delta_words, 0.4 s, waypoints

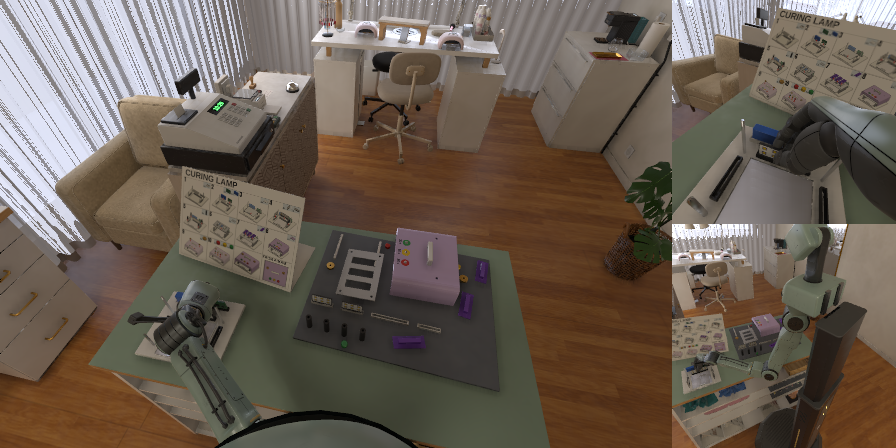R -398 810 458, -40 90 16, 22 -8 97, 2, tips 19 45 149, 31 66 150, 7 66 150, -14 52 67. Base. Camera 867, 0 72 70, 100 0 0

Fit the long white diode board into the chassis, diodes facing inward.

R open 7t500495500i500507500m500506500r500499501 B500500500
